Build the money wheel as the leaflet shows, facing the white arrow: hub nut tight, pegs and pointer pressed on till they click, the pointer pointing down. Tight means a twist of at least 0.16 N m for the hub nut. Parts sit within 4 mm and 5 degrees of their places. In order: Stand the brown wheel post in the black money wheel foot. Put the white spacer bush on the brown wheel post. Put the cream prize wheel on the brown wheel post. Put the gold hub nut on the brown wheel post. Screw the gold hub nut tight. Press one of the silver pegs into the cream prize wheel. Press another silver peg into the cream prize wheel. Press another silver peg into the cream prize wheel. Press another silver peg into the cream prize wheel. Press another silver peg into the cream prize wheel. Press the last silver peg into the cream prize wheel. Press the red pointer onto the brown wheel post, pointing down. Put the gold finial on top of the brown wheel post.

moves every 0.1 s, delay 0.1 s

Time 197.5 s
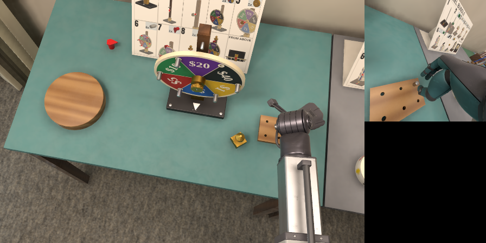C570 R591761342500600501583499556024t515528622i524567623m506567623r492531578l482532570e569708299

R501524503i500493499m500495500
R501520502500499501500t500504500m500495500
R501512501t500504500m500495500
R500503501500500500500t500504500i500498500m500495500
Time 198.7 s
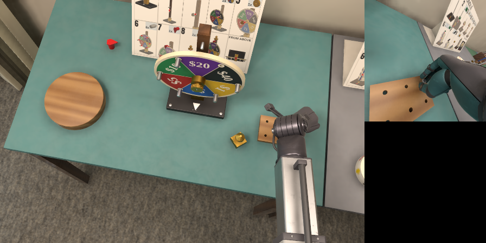C570 R592771343500600500582500557007t516537622i523561622m507558623r492531577l482532570e569717300

Ri500501500r500499496l501500497
Rt499503499r500499496l501500497
hold
hold
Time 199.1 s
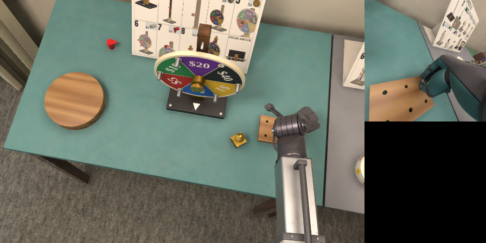C570 R592771343500600500582500557007t516537622i523561622m507557624r492530572l483531565e569717300

R500491501
R500480501
R500469499501500500500
R500463496502500500500
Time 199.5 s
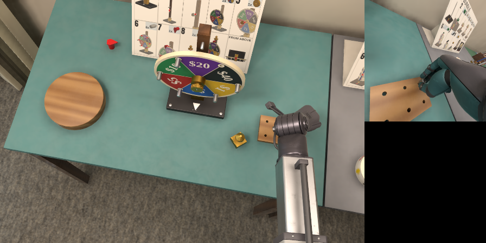C570 R592767343500600501582500557007t516537622i523561622m507557623r492529571l483531563e569713300

R500461486504500500500
R499462476505500499500
R498464470505500499500t499505498i500499500r500500497
R497466469506500499500t499506498l501500499
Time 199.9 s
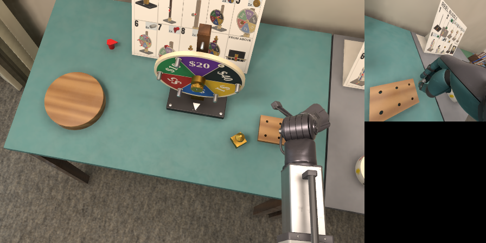C570 R591750337500600506582496557007t516537622i523561622m507557623r492529571l483531563e568700291

R497467470506500500500t499507498i500498500m499494497r500500496l501500498
R498470473505500500500t499507498m499493497r500499496l501500497
R499477479503500499500t499507498i500498500r500499496l501500497
R499483486502500499500t499508498m500492497r500500496l500500497
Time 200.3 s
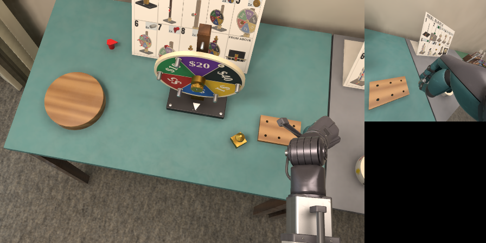C570 R590735324501599515582491556005t516538622i523560622m506557623r492529568l483531561e567689273

R500491493t498508497
Rt498505498i499500500m500494497
Ri499500500r499501499l501500501
Ri501500500m499493497r499501500l501500502
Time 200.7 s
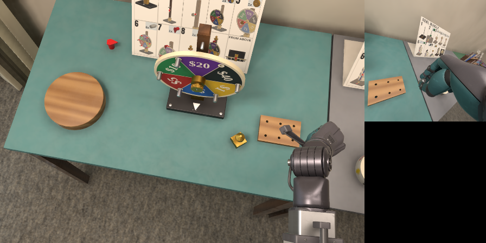C570 R590730320502598517582489556005t516538622i523559622m507557624r492529565l483531558e567686268

Ri501500500m499494497l501500503
B501503499
Rt498504499m499495498r500500501 B502509498
Ri500501500r500500501l501500503 B503516496
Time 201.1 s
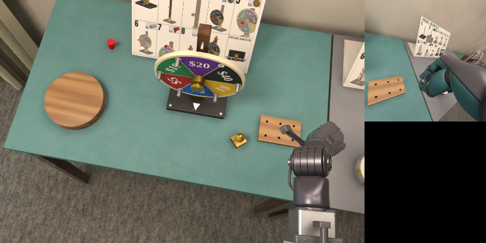C570 R590731320502598517582489556006t516538622i524560622m506557623r492530566l483531559e566686268

Rm500495498r500500502 B504523495
Ri500499500m500494498l501500503 B506529494
Ri499497499m500498499 B507534492
Rt500505498i499496499 B508540490
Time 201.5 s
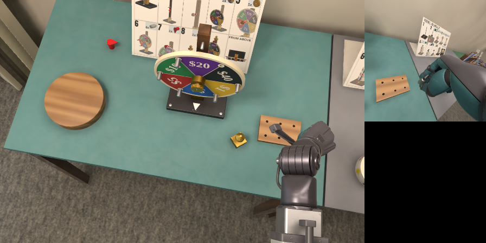C570 R583731320502598517583489555003t514539622i524561623m506553622r492530569l483531562e558686269

Rt501505498i499496499r499500498l501500500 B510546489
B511551488
Rr500500497l501500499 B511554487
Ri499495499r500500497 B512558486
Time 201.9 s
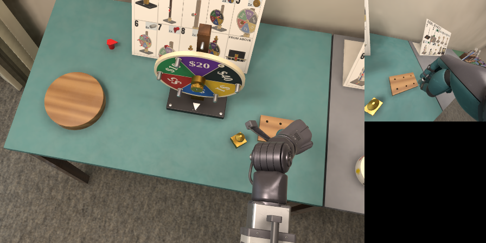C570 R568731322502598517585489552002t514540621i524561622m506552622r492530569l483531562e542686271

Rm500500501 B514562485
B514565485
B514567485
Rt502505499r500500498 B515568484
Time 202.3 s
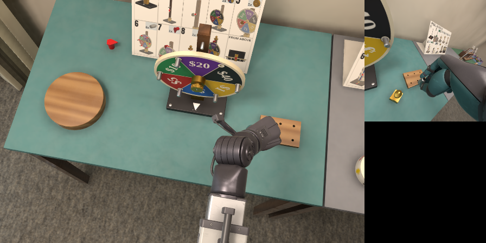C570 R548731324503599517587489548002t514539621i523560622m506552622r492529568l483530561e519686275

Rl501501500 B515569483
Rt502506498r499500497 B515570483
Rl500500499 B515570484
Ri499495499 B514568484
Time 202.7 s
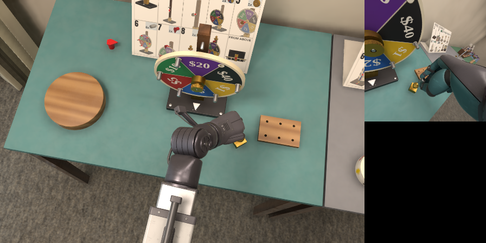C570 R525731328504598517589489544002t514539622i523560622m506552622r492529567l483531560e495686281

Rt502506498r500500497 B514566484
Rt502507498 B514565485
Rl501500500 B513562486
B512558486
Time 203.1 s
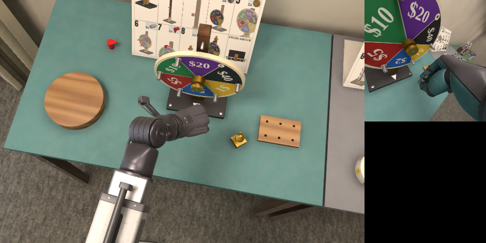C570 R503731333505598517591489539002t514539622i523560622m506552622r492529566l482531559e471686287

Rt502507497m500500499l501500500 B512554487
Ri499494498r500500498l501500499 B511550488
B509545489
R501500500501500500500i499493498m500499500 B508539491
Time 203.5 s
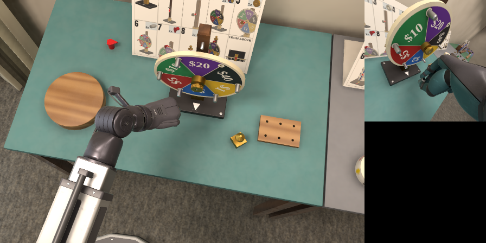C570 R486731338506598516593489536002t514540622i524561623m506552622r492529565l483530558e451686294

B507534492
B506528493
B505522495
B503516497
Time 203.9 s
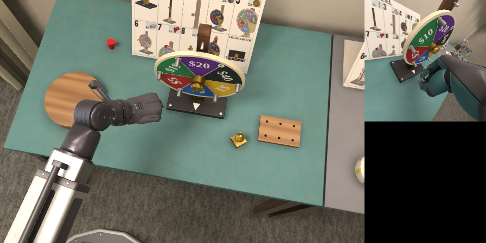C570 R475731342506598517594488533001t514540621i524560622m506552622r492529564l483530557e439686298

B501509498
hold
hold
hold
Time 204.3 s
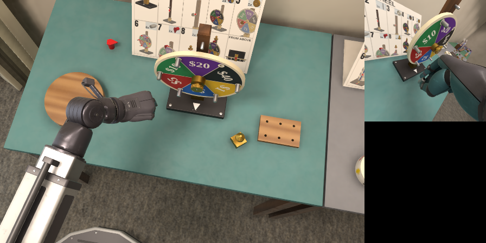C570 R472731343506598517594488532001t514540621i524560622m506552622r492529564l483530557e436686299

Rt503507497
hold
hold
R505501501503501497500t503507498m501500500
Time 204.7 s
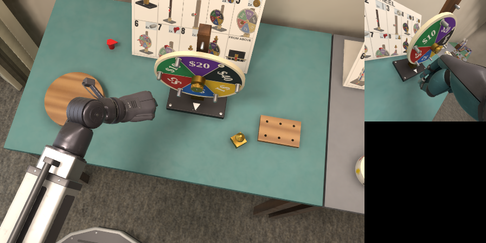C570 R472731343506598517594488533001t515540621i524560622m506552622r492529564l483530557e435686299

R509501501506503494500
R514501501508504491500
R519500501509505489500
R521501501511505488500
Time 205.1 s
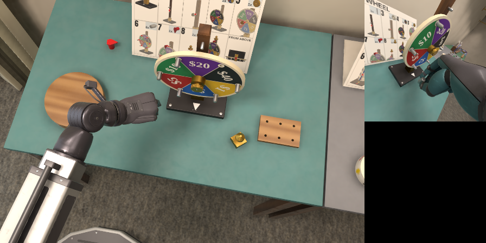C570 R476731343515596524594478528002t515540622i524561622m507552622r492529564l483530557e435690297

R521501501512504487500
R522499500512504487500
R523497498512504487500
R524496497513503487500m500501501
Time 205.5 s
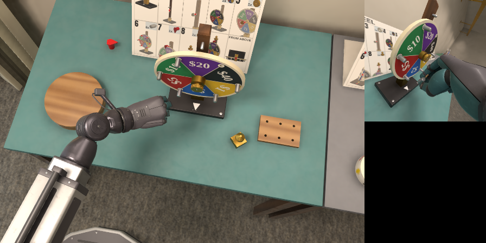C570 R486730344534586539589458516002t515540622i524561622m507552622r492529564l483530557e436698294

R523495497513502488500
R523494496513501488500
R523491496514500488500
R523488495514499488500
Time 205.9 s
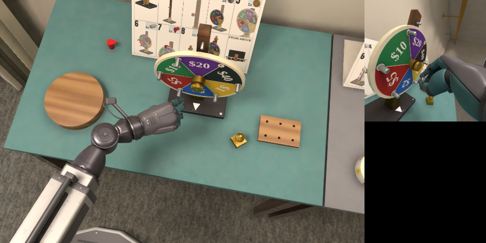C570 R497727343550569553580440503002t515540622i524561622m507552623r492529564l483530557e441707290

R522487495514498488500
R520485496514497489500
R518483497514495489500
R517481497513494490500
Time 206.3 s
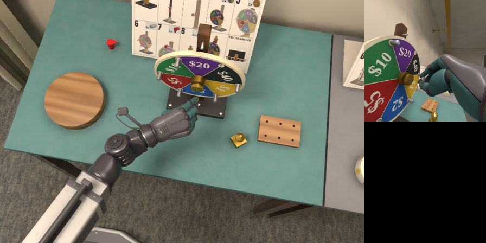C570 R507719341558544569568427490002t515540622i524561622m507552623r492529564l483530557e450714286

R516480497513493490500
R516479499513491490500
R516480502513490491500
R515483504512489492500
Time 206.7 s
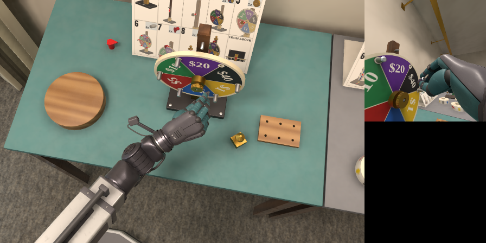C570 R513711341554525580559421484002t515540622i524561622m507552623r492529564l483530557e458716283

R513484505511488492500
R512486508510487492500
R512488511509486492500
R511491511508486493500
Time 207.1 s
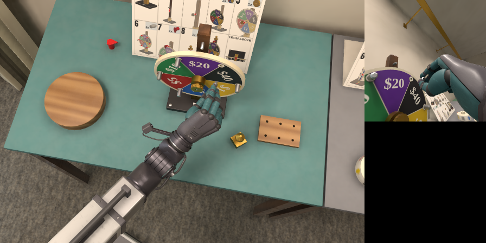C570 R519703344540505591553417481002t515540622i524561622m507552623r492529564l483530557e470719283

R508494511507486494500
R506496510505489495500
R505498507503492496500
R503499504502496498500
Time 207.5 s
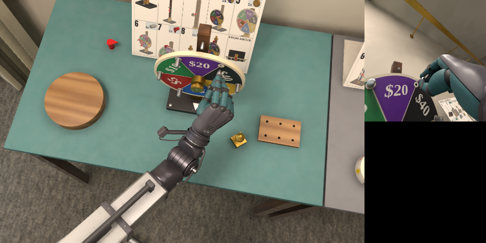C570 R522699348521493597549414483002t515540622i524561622m507552623r492529564l483530557e483722287

hold
hold
hold
hold
R500501502499500500500
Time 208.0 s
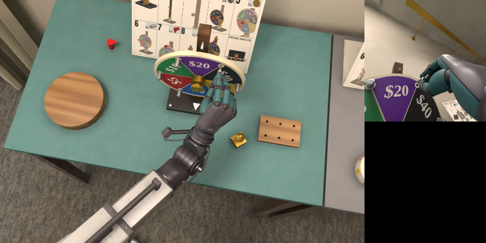C570 R522699349518491598548414483002t515540622i524561622m507552623r492529564l483530557e486723288

R501502504497500500500
R501503504497500501500
R501502503498500501500
R500501502
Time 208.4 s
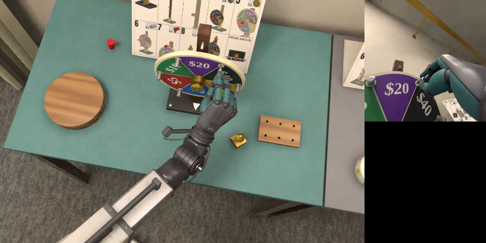C570 R522700350518494598548414486002t515540622i524561622m507552623r492529564l483530557e486722288

hold
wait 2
R500500502
R501500502
R501500503
